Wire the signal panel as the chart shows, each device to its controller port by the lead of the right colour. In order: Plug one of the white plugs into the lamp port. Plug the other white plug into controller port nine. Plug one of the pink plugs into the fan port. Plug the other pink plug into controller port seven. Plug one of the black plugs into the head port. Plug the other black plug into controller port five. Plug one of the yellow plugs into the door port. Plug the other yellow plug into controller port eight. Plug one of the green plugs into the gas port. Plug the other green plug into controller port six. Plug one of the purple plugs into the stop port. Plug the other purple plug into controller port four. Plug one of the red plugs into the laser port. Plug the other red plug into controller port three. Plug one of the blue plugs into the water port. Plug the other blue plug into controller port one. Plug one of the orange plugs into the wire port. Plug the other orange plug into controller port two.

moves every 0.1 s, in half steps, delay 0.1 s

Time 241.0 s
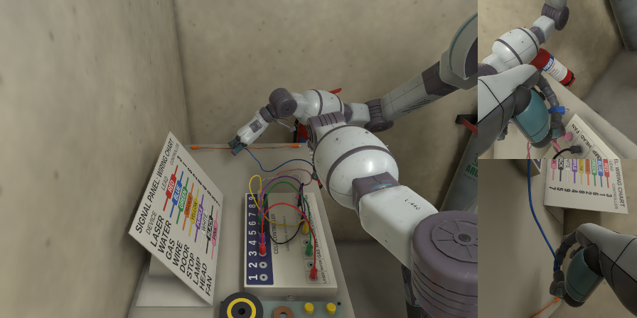C534 R492668522449578536442501418000t524543633i536570635m509555582e633653561 L557655457480598507465500406001t525458633i528428636m509444579e574591318

R502466480480480467500 L520484458505500508500e530484450
R499464471479488464500t504518490m500501498 L518484455504500509500
R497466459479496464500 L518488450502500508500
R495464439479506464500 L513486452502500508500
R495468422479510464500t505518490i494484490 L510490452503500507500
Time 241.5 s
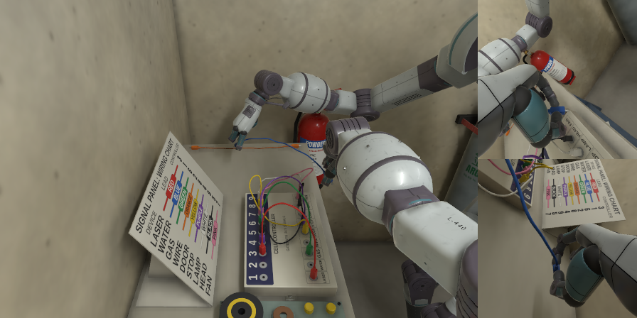C534 R493661515467593518452500412000t524543633i536570635m509555579e621646560 L561651446473596510465500406001t525458633i528428636m509444579e581588307

R495472406478512466500 L506494455503500507500
R495472399479514469500t505516492i496485491m500500499 L503496455503500507500
R494476394481516470500t505512494i499488493m500501498 L500498458502500508500
R495480392481516473500t504508496i499492496 L500498458503500507500
R496482390482516475500i501493496 L500498458503500507500e540488464
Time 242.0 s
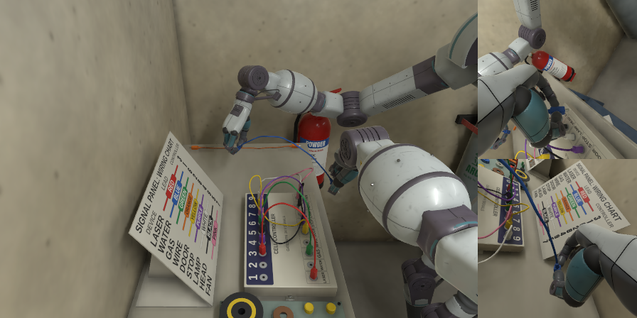C534 R494654491497600502442500419000t525543633i527572636m509556578e604644546 L562649435466593513465500406001t525458633i528428636m509444579e592587295

R497488389483514478500t502510495m500500501 L501498459503500507500
R497490389484512481500 L501498456502502508500
R499498390484510484500t502510496e474514424 L500500453502502508500
R500500388485508486500t502509497i501493497 L498500452503500507500
R499500385487506487500 L500498453503500507500
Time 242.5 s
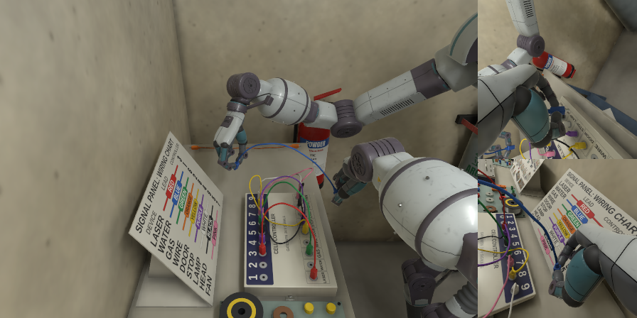C534 R493651461516598487433501426001t526543633i527572635m509556578e594646528 L562648424460590515465500407001t525458633i528428636m509444579e603585285

R500500388488504488500 L501500452502502508500
R500500388489504491500 L500498453502502508500
R500500388491504492500e479492457 L497498454503502507500
R501502386492504493500t502509495i501492496e474478477 L497500454503502507500
R500500388491504495500t503511494i502490495e469464493 L495500453503502507500
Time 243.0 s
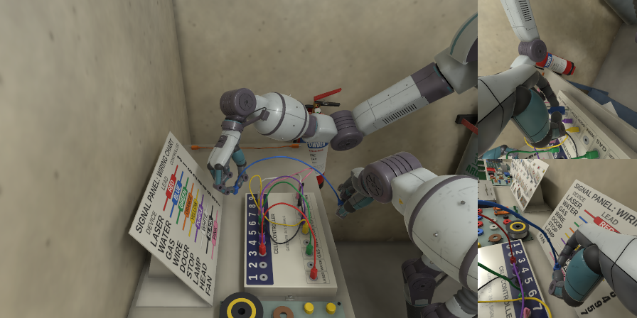C534 R494651428526593476429501429001t526543633i527572636m509556578e586645510 L562648410454587519463500407001t525458633i528428636m509444579e620582275

R500500388490504494500t502513493i502489494e471468483 L497500451502500508500
R500500391489506491500t503515493i503487493e477484456 L497500447502500508500
R504504388487506490500t503517492i503485492e488500434 L497500442502502508500
R508508389485506491500t503518491i503484491 L494498436504504509500
R515514397485508491500 L492498435504504509500
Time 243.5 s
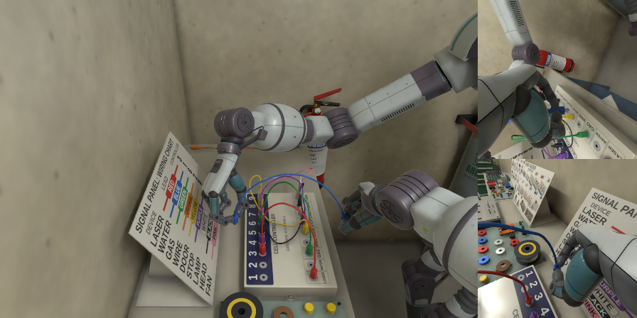C534 R494651402532589468427501432001t526543633i528572636m509556578e581640501 L561648398448583521462500407001t525458633i528428636m509444579e632580269

R538540420485508491500t503518490i503483490 L492502439504502509500
R561562445487508495500 L494500448505502508500
R574580474490506497500 L493500449503502507500
R571578494t503516491i503485491e550550544 L491498453502502508500
R546550502t503517491i503484491e523520547 L493500468501502505500
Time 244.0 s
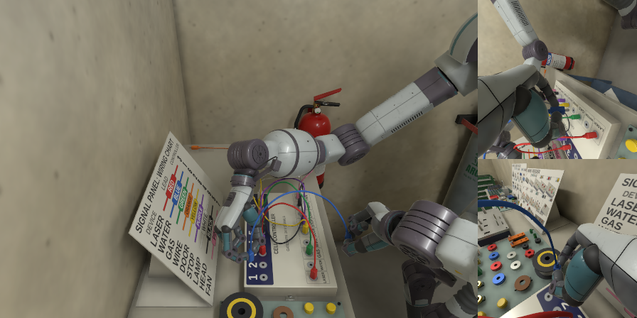C534 R508664382535582456423499436001t526543633i527572636m509556578e592654495 L558647382442577526460500409001t525458633i528428636m509444579e649576264

R517520503t500516492
Rt501517491i504482490
Rt501514493i503485492 L498502499
Rt501510496i502489495m500500499
Rt501508496i502490495
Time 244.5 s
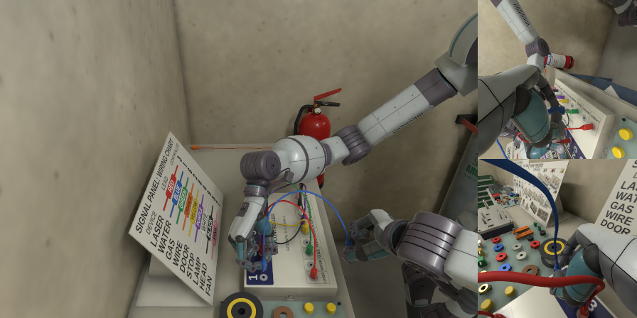C534 R511668383535582455423499436001t524543633i527572636m509556578e593654499 L558647379441576527459500409001t525458633i528428636m509444579e651576264

R500498500
Rm500500501
L500500500
hold
hold
R502512501498500499500
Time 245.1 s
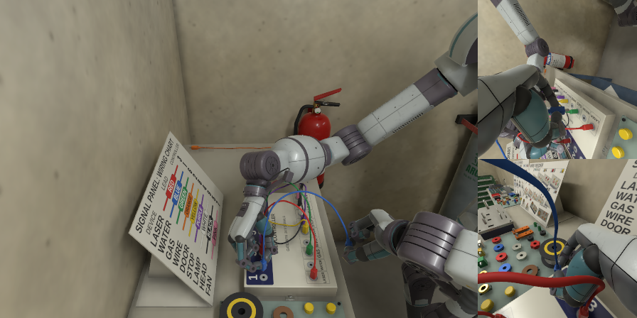C534 R511668383535582455423499436001t523543633i527572636m509556578e593654498 L558647379441576527459500409001t525458633i528428636m509444579e651576264

R502526501497500498500
R503528499
R501518498498500499500 L500500500
R500512500
R500512500
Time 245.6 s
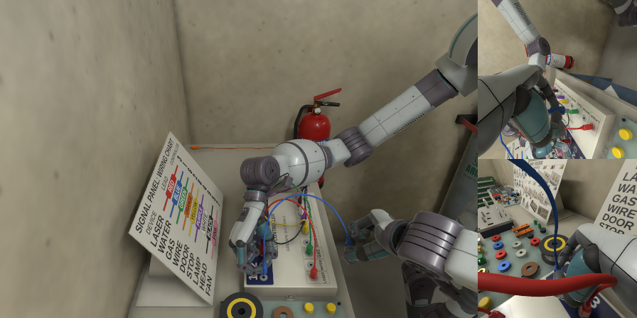C534 R512673382536581454423498436001t523543633i527572636m509556579e595656498 L558647379441576527459500409001t525458633i528428636m509444579e651576264

R500510500
R500508500
R500508500
Rt502511495i502489494
R500506500t502513494i502487493
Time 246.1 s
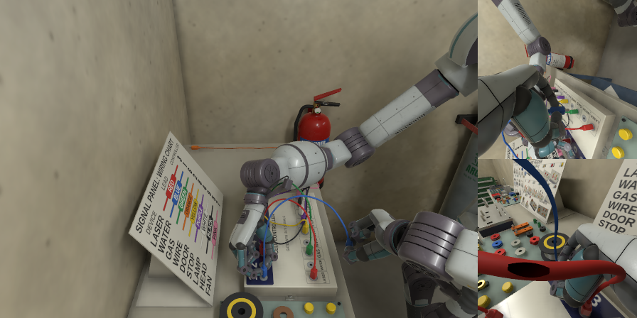C534 R512675382536581454423498436001t523543633i527572636m509556579e595657498 L558647379441576527459500409001t525458633i528428636m509444579e651576264

R500506500t503515493i503486492
R500508500t503517492i503484491
R500508500t503518491i503482490
R500510500t503519491i503481489
R501512498
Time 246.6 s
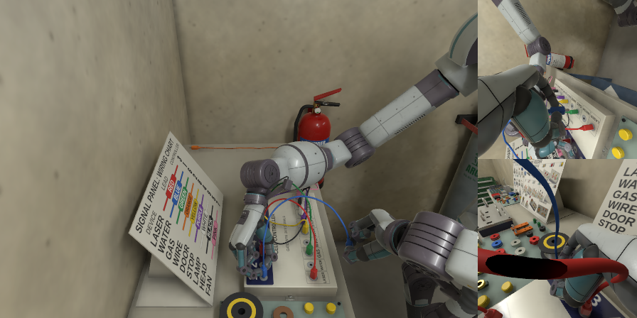C534 R512675383536581454423498436000t524543633i529571636m509556579e595657498 L558647379441576527459500409001t525458633i528428636m509444579e651576264

R501512498
R501516498
R501518498
R501520498
R501522498
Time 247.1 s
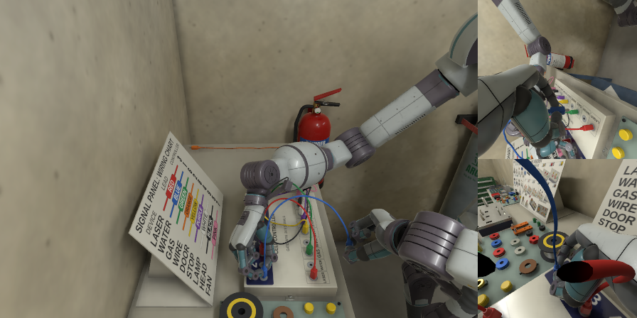C534 R512676383536581454423498436000t524543633i530571636m509556579e596657498 L558647379441576527459500409001t525458633i528428636m509444579e651576264

R501524498
hold
R501518498
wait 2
R500508500t502517492i500484490m500499501
R500502500500500500500t501508496i499492494m500499506
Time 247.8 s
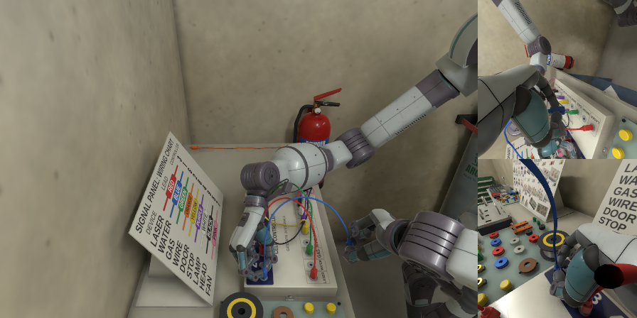C534 R512677383536581454423498436000t524543633i530571636m509556579e596657498 L558647379441576527459500409001t525458633i528428636m509444579e651576264

R500498500t500498499i497502498m500498510
Rt500495501i496508500m500500507
R500498500t500494502i498508501m500500507
R500498500i497506501m500500506
R500498500t500498500i498502500
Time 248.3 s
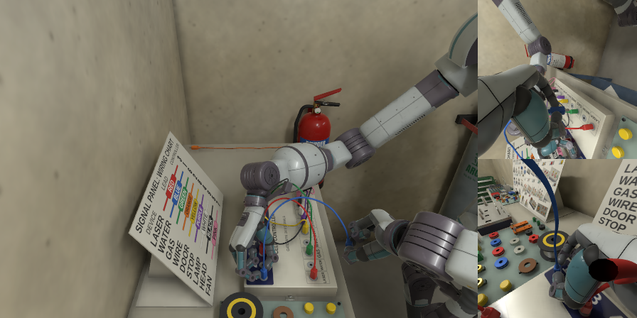C534 R512676383536581454423498436008t524538634i527579635m509555590e596657498 L558647379441576527459500409001t525458633i528428636m509444579e651576264

R500494500t500500499i499500500
R500474500i500499500
R497452501t500501500 L500500500500502500500
R492442502 L501500503505510503500
R484446504502498501500 L500504507509520508500
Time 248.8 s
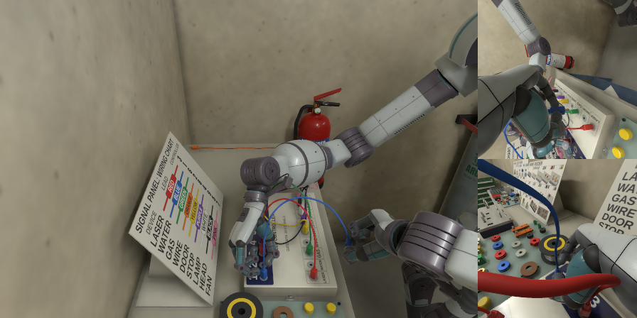C534 R512671383536581454423498437009t524537633i526579635m509554593e594656498 L558647379441576527458500409001t525458633i528428636m509444579e651576264

R473454510503494502500 L498506511513526510500
R460456516505492503500 L493506512517530510500
R450458526508490502500 L489512514518532509500t501490496i501510495
R443458533510486503500 L484518519518534509500
R445456549509482505500 L479524523519532507500e442530519
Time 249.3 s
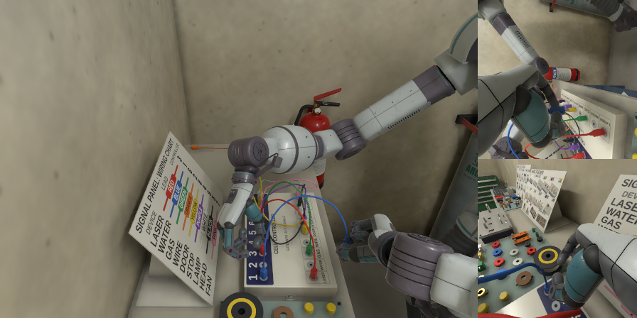C534 R502657387537584460427499432008t524538633i526579635m509554593e583643497 L557648383446566552436507423001t525457633i527428636m509444579e645580265

R453454563508478507500 L473532526519530507500t501491496i502509496
R463458581506474506500 L465536528515522507500t501490495i502510495e440550527
R471460592506470506500 L459546529508514502500t501491496i502509496e448564529
R482468596504470505500 L451560527504506500500e452578534
R490478587503474502500 L444566523t500491496e460584536
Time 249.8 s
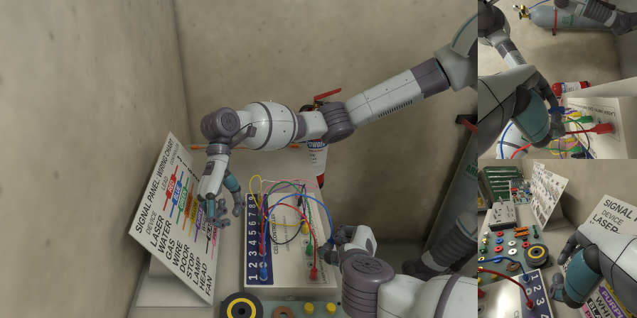C534 R492648404539588472442500419008t524538633i526579635m509554593e575632501 L550655390455556570422513439001t525457633i527428636m509444579e632590271

R497492556502484501500 L461548514t500490496i501510495e477558526
Lt501488494i501512493e494522510
R502498501501498498500 L498500499t501488495i502511494
Lt501491496i502509495
R501500498
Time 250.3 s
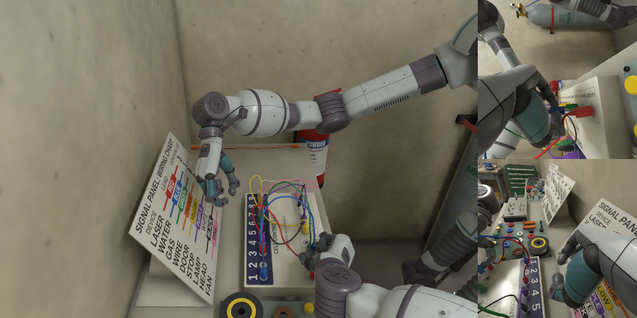C534 R491645417541588478453500412008t524538633i526579635m509554593e573627505 L542665393455555570421513440000t524457633i527428636m509444579e627602276

Lt501489495i501511494
L500502500i502510495m500499499
R499502502 L500502500t501491496
R500504500
Li501509495
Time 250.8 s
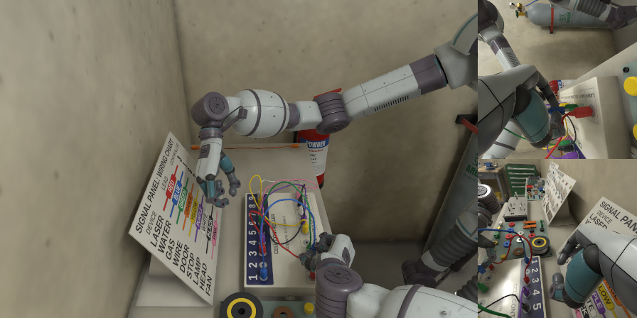C534 R491645417541588478453500412008t524538633i526579635m509554593e573627505 L542665393455556570422513439001t524457634i528428636m509444578e627602276

L498502499
hold
hold
hold
hold
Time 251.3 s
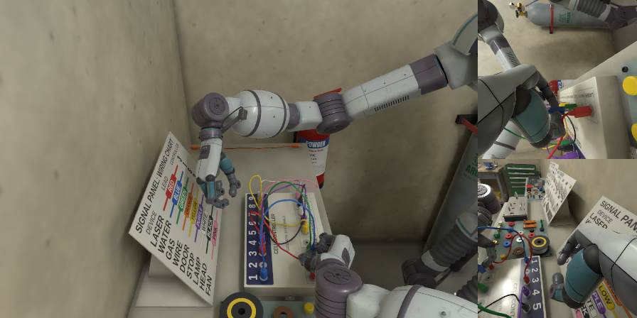C534 R491645417541588478453500412008t524538633i526579635m509554593e573627505 L542665393455556570422513439001t524457633i527428636m509444578e627602276

L500510500501506498500
L500520500503512495500e484528516
L497528501507516492500t501490495i502510495m500501501e479540523
R497502501 L497528501507514492500t501488494i502512494e481538524
L497520501503510495500t502486494i503514493e490530517
